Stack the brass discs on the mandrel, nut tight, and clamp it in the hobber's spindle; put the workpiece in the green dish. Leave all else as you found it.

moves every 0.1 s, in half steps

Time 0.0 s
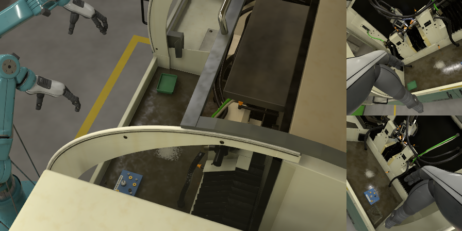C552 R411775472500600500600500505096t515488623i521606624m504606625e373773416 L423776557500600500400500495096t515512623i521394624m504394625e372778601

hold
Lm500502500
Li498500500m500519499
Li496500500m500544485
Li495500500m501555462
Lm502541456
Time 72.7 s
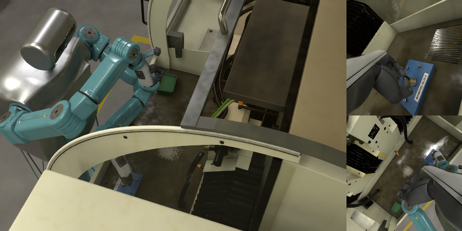C552 R487798529547550573494584446000t515548622i523549625m508549624e418781463 L450903480501600500443500582002t518466606i518442607m507457571e472854564

L500504500502608501500m500500497
L498504499500604503500i501503499e530446526
L500504500500592503500
L500504500499580502500
L501504498499576502500
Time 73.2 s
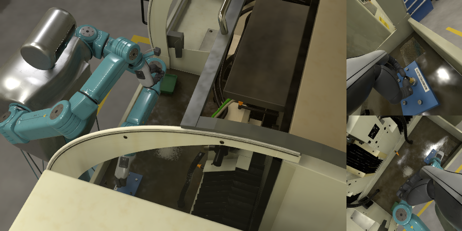C552 R486798529547550573494584446000t515548622i523549625m508549624e418781463 L450903480501600500528500596002t518466606i519442607m507457569e479842570

L501502498500576500500
L498502499502578501500
L498504499502586501500t500496498i500504499m500499498
L497504500502598501500
L496502502499596502500t500494497i500506498m500499498
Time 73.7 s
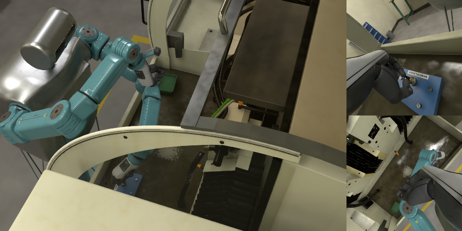C552 R486798530547550573494584446000t515548622i523549625m508549624e418781463 L449903479501600500587500549002t518466606i519442607m507456567e471846558

L496502502499578502500
L497502500500550500500t501493496i501507497m500500498
L500502500503522500500
Lm500500497
hold
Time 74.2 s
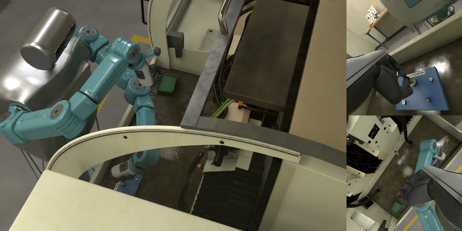C552 R486798529547550573494584446000t515548622i523549625m508549624e418781463 L449903479499600500599501511002t518466606i518442608m507456564e463845547

hold
L500504500t500496498i500504498
L500504500500494500500t500500499i500501500m500500501
L500504500500476500500t500501500i500499500
L502504501501452498500t500502500i500498500
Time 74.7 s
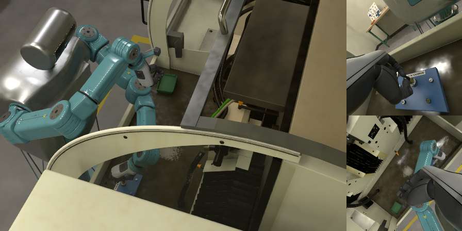C552 R486798529547550573494584446000t515548622i523549625m508549624e418781463 L449903479499600500598501518003t518467606i518442608m507456564e465845549

L504504501501422498500t500503501i499497500e555508576
L504502501500402500500t500503500i499497500
L502498501499402502500t500502500
L500498503497410500500t501500500
L499500502499418502500t500499500i500498500m500500501e522490540
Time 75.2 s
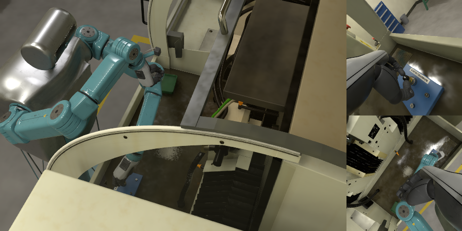C552 R487798530547550573494584446000t515548622i523549625m508549624e418781463 L450904479501600501562499579008t518470606i518439608m507455564e477844567

L499500502499420502500m500501505e508516529
L500500503499418502500m500500506
L502498501500410500500m500500506
L503500500498400499500m499500505
L501500498498394499500m499501504
